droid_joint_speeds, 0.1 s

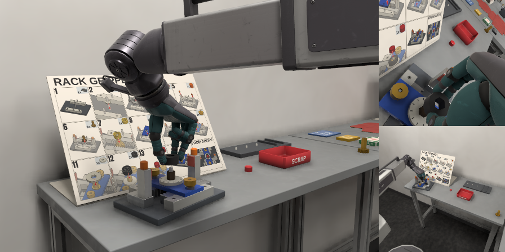R joints -12 85 161 -37 -90 98, 699 23 102, 0 0 -100, 9 -100 0, 26, tips 15 25 122, 24 67 123, 6 67 122, -8 29 65, -17 31 57. Torso joints 713. Camera 166 489 280, 71 -69 -16, -70 -71 -1

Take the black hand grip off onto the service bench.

[0.08, 0.14, -0.067, 0.01, 0.20, -0.38, 0.87, 0.000, 0.000, 0.000, 0.000, 0.000, 0.000, 0.000, 0.000, 0.000, 0.000, 0.000, 0.000, 0.000, 0.000, 0.000, 0.001]
